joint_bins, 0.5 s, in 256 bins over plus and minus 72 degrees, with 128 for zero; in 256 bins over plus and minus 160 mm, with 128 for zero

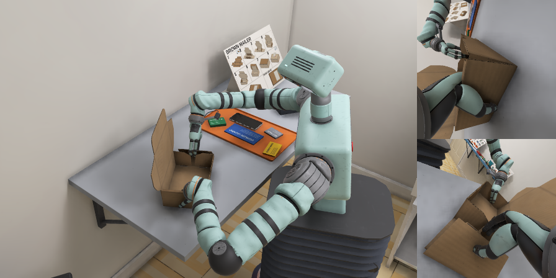R joints 53 49 -34 93 122 -87 -24, 507 -137 51, -1 11 -99, 2 99 11, 33, tips 14 17 104, 17 62 106, 4 62 105. L joints 51 59 -54 120 61 -54 -2, 488 119 17, 49 7 -87, -16 99 -1, 4, tips 11 -24 105, 15 -40 105, 3 -41 104. Torso joints 205. Base. Camera 133 1171 1098, 19 -79 -59, -97 -24 0

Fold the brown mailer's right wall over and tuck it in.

114 135 144 127 149 128 110 105 128 127 128 128 128 128 128 128 128 128 128 128 128 128 128 128 0 128 128 128 128 128 128 128 127 129 128 128 128 128
